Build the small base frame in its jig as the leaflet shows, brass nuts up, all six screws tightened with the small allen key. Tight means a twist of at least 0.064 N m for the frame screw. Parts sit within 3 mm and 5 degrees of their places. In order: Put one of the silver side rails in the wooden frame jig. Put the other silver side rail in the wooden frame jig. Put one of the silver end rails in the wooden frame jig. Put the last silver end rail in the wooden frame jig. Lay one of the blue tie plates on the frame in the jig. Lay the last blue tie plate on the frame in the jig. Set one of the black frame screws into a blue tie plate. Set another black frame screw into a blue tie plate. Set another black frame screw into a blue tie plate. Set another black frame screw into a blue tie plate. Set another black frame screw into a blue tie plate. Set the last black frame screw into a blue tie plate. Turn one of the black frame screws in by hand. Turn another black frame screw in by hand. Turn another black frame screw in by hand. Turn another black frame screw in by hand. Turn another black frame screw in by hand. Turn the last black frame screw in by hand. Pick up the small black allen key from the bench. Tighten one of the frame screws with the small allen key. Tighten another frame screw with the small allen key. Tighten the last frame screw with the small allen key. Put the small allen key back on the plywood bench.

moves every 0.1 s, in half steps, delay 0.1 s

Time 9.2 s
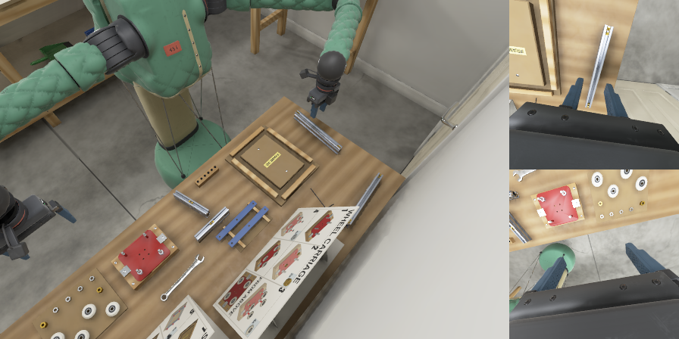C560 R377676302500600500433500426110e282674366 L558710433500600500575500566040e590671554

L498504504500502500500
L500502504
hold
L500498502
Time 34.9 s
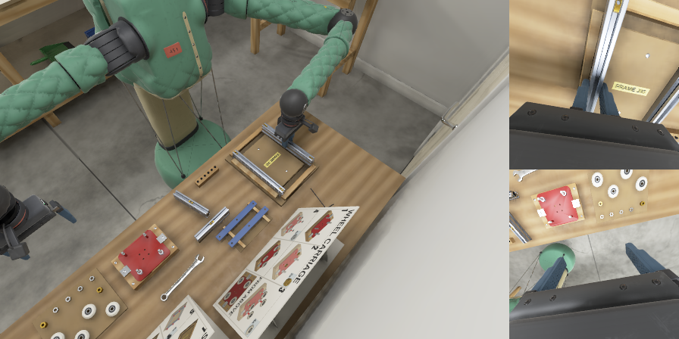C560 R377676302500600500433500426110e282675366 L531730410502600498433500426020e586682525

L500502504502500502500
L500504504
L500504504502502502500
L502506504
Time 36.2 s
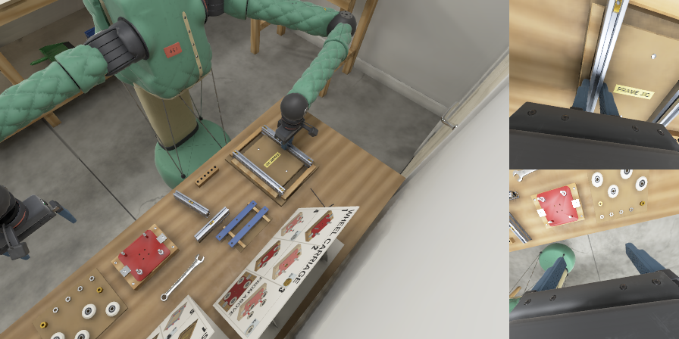C560 R377676302500600500433500426110e282675366 L531733410500600499432499426020e586684525

hold
hold
hold
L498492502
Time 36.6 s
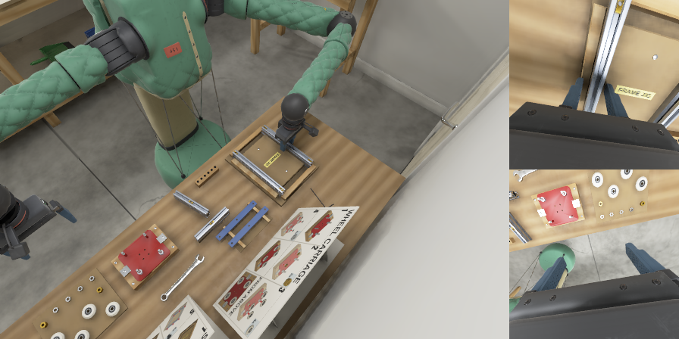C560 R377676302500600500433500426110e282675366 L531733411499600500432500426040e586684525

L498484502
L500468504
L504450508
L515442519e505466510
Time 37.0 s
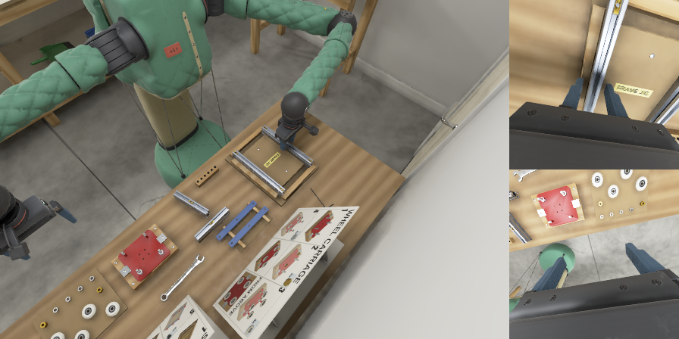C560 R377676302500600500433500426110e282675366 L531730411500600500432500426040e586683525

L528442533e508470528
L543450552e511478549
L558462567
L568472576
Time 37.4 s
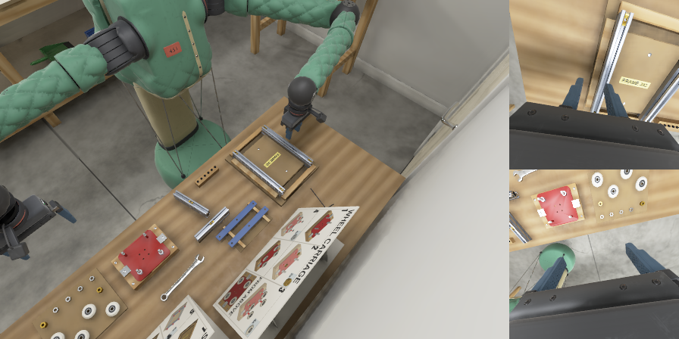C560 R377675302500600500433500426110e282674366 L537719417500600500432500426040e588676532

L570472580
L571474582
L570476580
L570476580
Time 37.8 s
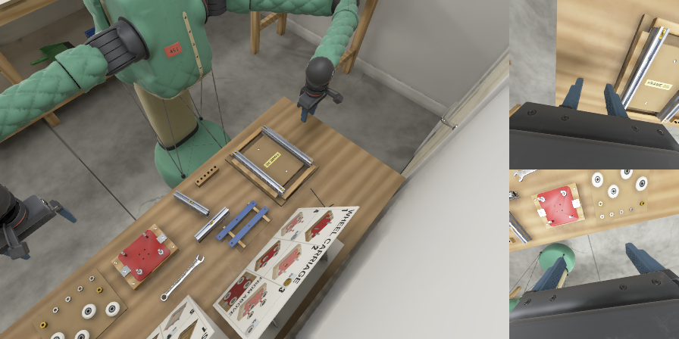C560 R377675302500600500433500426110e282675366 L552714433500600500432500426040e590674553

L573474582e497486586
L568474578
L560478569
L547482554
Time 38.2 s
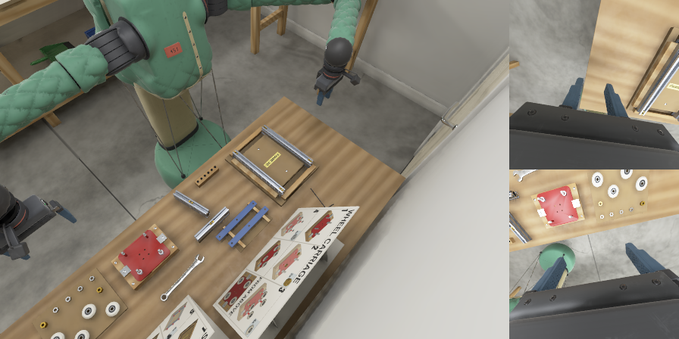C560 R377676302500600500433500426110e282675366 L567709449500600500432500426040e589672572

L532488536
L517492521
L507496510
hold
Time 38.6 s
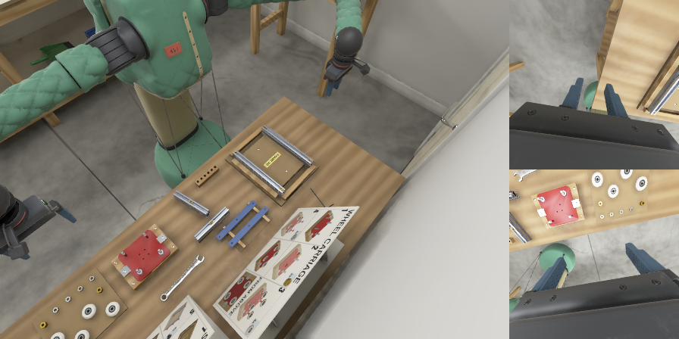C560 R377676302500600500433500426110e282675366 L574707457499600500432500426040e588672581

hold
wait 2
R500496504
R500498504
hold
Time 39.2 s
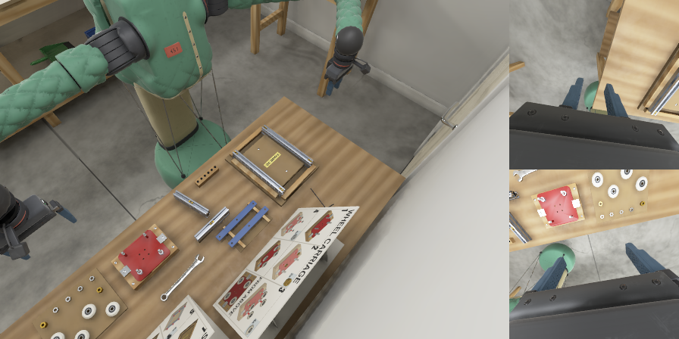C560 R377676302500600500433500426110e282675366 L574707457500600500432500426040e588672581

R500500504
R502500504
R502500506
R502500506
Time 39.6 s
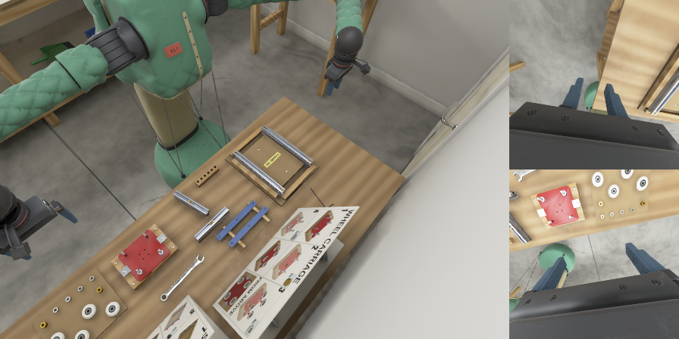C560 R378676302500600500433500426110e282675366 L574707457500600500432500426040e588672581

R502502506
R502504504500502498500
R502504504
R502504506
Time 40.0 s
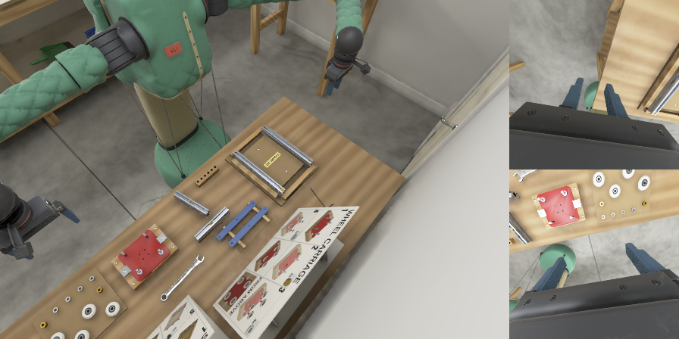C560 R378678303501600500432501426110e282675366 L574707457500600500432500426040e588672581

R504504508502500500500
R504506506
R504506506
R504508508
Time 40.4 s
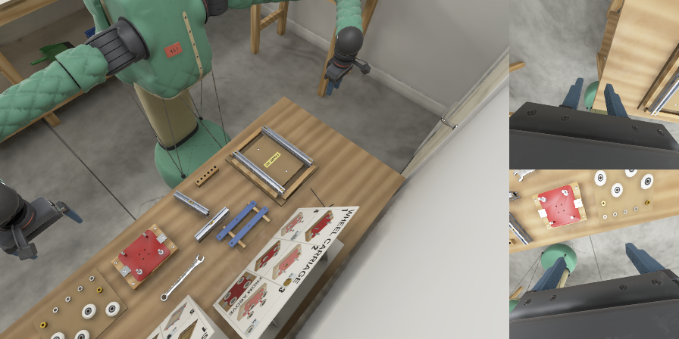C560 R379680303501600501432501426110e282676366 L574707457500600500432500426040e588672581

R506508508500502498500
R506508508
R506508508
R508508508502500500500
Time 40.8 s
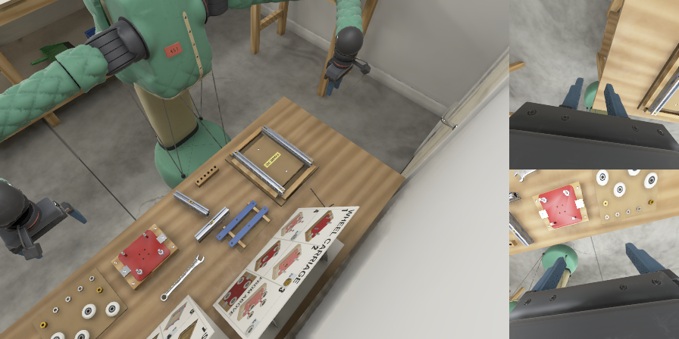C560 R380682304502600501432502427110e281676367 L574707457500600500432500426040e588672581

R508510508502500498500
R511510509
R511512509
R511510509
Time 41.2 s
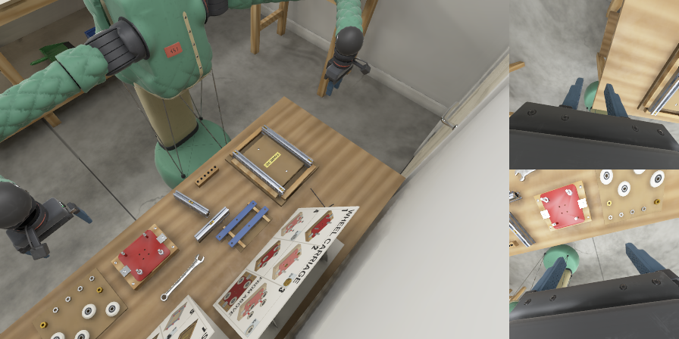C560 R382685306502600502432503427110e281677367 L574707457500600500432500426040e588672581

R511512509502500498500
R513512509
R515512509502500498500
R515512511
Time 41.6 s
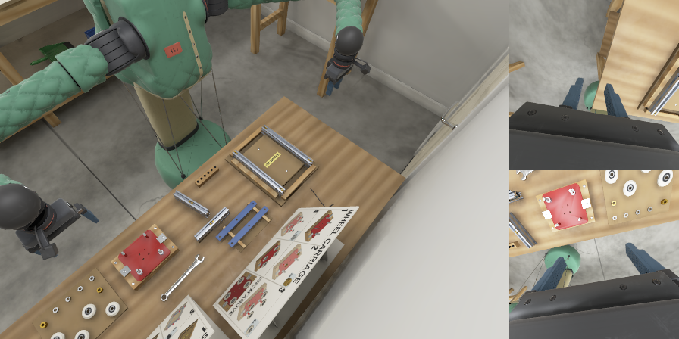C560 R385688307503600503432505427110e281677367 L574707457500600500432500426040e588672581

R515512513502500498500
R517512513
R519512511
R519514513502500498500
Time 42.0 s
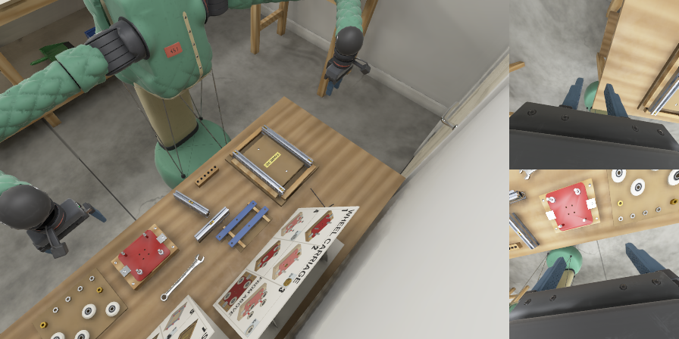C560 R388692309504600504432506427110e282677366 L574707457500600500432500426040e588672581

R521514513
R521514513
R523512515500498498500
R523512517502498498500
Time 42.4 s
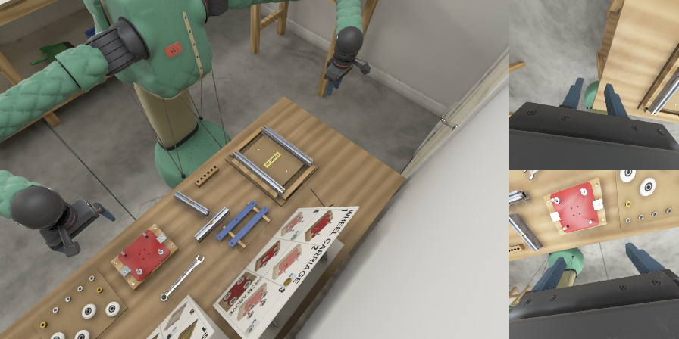C560 R393695311505600505432508427110e283676365 L574707457500600500432500426040e588672581

R523512517502498498500
R525514515
R527514515502498498500
R527512517
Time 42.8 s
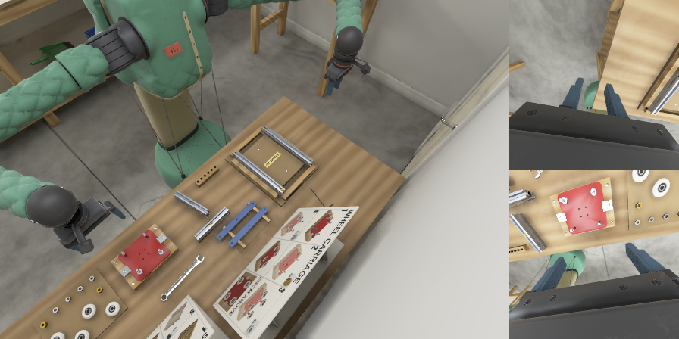C560 R398699313506600507433509426110e284675364 L574707457500600500432500426040e588672581

R525510519500498498500
R527510519500498498500
R527510519502498498500
R529510518502498498500e519484485
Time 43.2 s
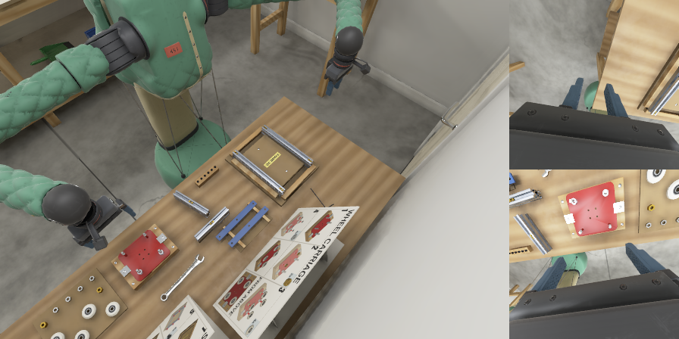C560 R404702316507599508434510425110e286673363 L574707457500600500432500426040e588672581

R529508520500498498500e521482485
R529508520500496498500
R531508520
R531508520
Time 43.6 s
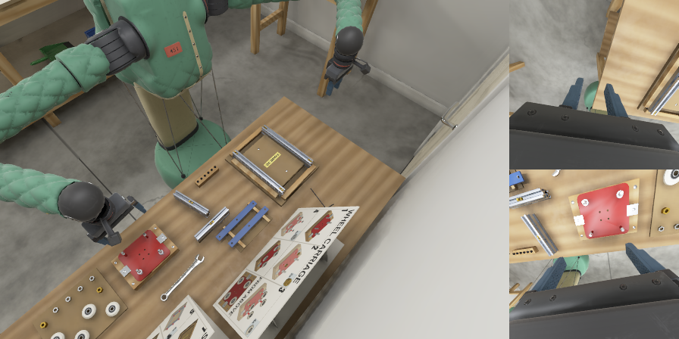C560 R410705320508599508436512424110e288671360 L574707457500600500432500426040e588671581

R531504520500498498500
R529504522502496498500
R529504522502496500500
R529506522500496500500
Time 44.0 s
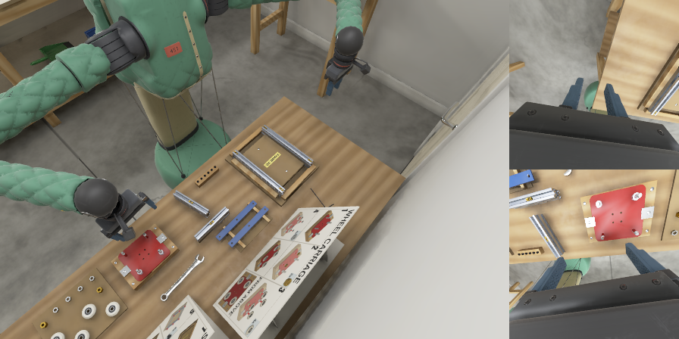C560 R417707324509599509438513423110e292668358 L574707457500600500432500426040e588671581

R529504522
R529502524500496500500
R527502523500496500500
R527502523
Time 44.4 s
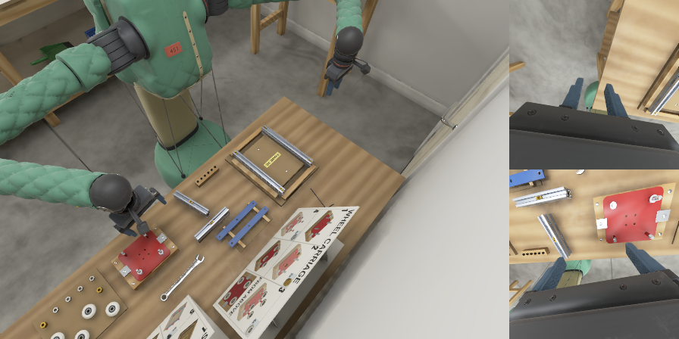C560 R423708328508599510440513421110e296665355 L574707457500600500432500426040e588671581

R525502523498496500500
R525502523
R525500523
R525500523500496500500
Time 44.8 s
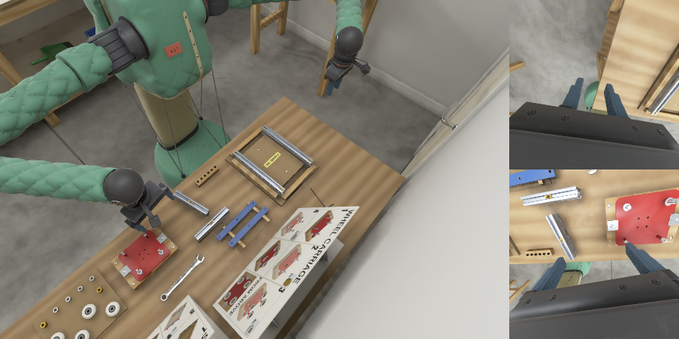C560 R429710332508599509441512420110e300662353 L574707457500600500432500426040e588671581

R523500521498496500500
R521500521498496500500
R521498521
R519498521498498500500
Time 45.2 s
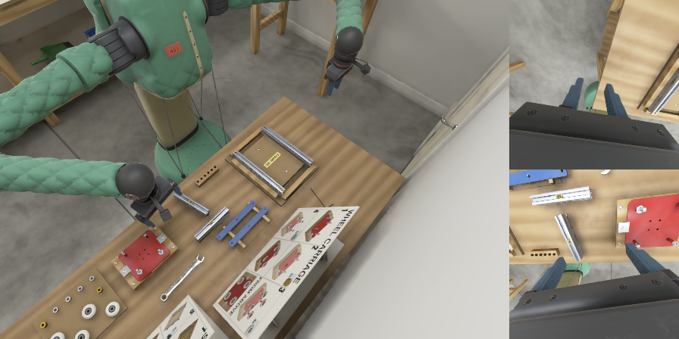C560 R434710336507599508443511418110e304659351 L574707457500600500432500426040e588671581

R517498521498498502500
R517498521498496502500
R517498519
R515498519498498500500
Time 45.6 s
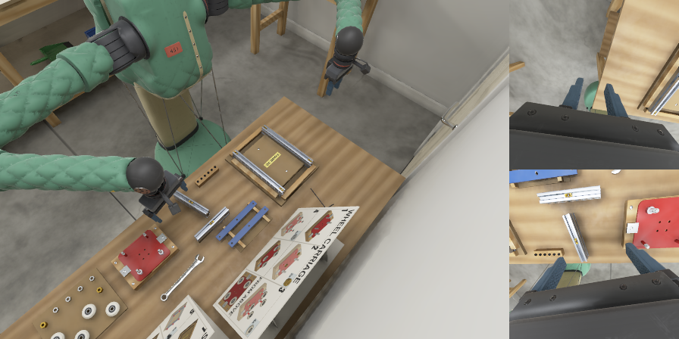C560 R438711340506600507445509417110e308657349 L574707457500600500432500426040e588671581

R515498517498498500500
R513496517498498502500
R511496517498498502500
R511496517
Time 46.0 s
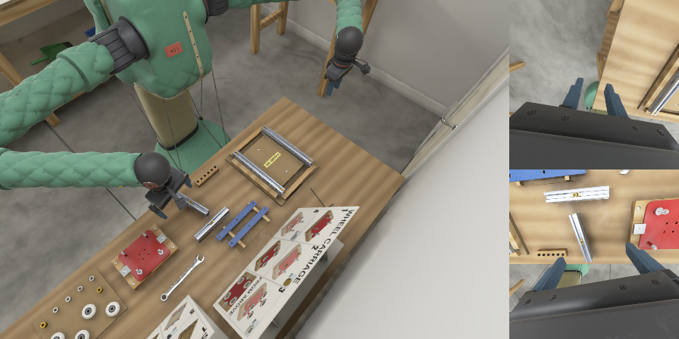C560 R441711343505600506446508416110e311654347 L574707457500600500432500426040e588671581

R511498515498498500500
R509498516498498502500
R509498516498498502500
R507496514498498502500
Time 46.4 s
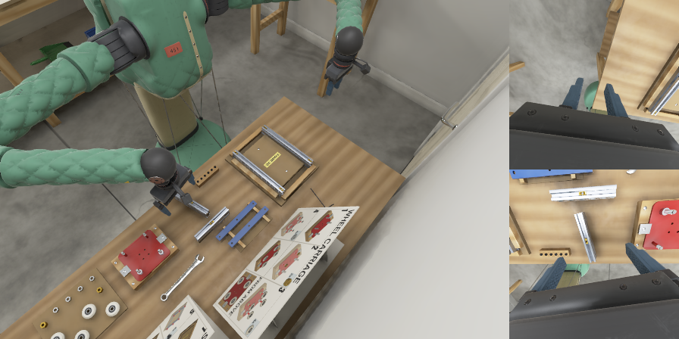C560 R443711345504600505447506415110e314652346 L574707457500600500432500426040e588671581

R507496512
R505496512498500502500
R505498512496500502500
R505498512
